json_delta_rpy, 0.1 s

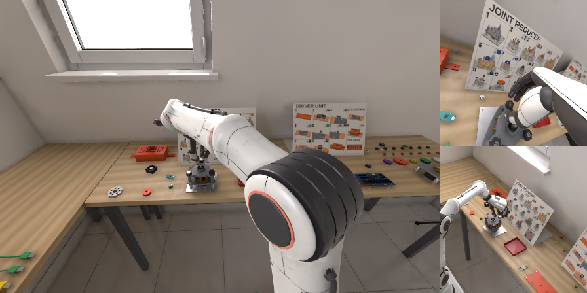R 637 213 123, 0 1 -100, 87 -50 0, 35, tips 21 39 177, 33 94 178, 9 95 178, -14 57 94, -31 55 84. Base. Camera 30 153 586, 83 -4 -56, -5 -100 0

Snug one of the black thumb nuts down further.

{"arm": {"position": {"x": 0.7, "y": 0.1, "z": -2.6}, "grip": 0.26}}
